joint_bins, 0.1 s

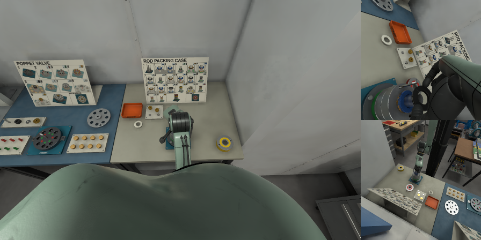R joints -40 -1 131 3 -90 -31, 418 290 180, 27 -13 -95, 41 91 -1, 28, tips 22 24 130, 22 88 131, 8 54 76, -14 51 68. Torso joints 762. Base. Head 34 58. Camera 87 39 878, 44 30 -85, 56 -83 0

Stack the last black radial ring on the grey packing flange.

128 126 126 128 131 128 29 128 128 128 128 128 128 128 128 128 128 128 128 128 128 128 128 128 128
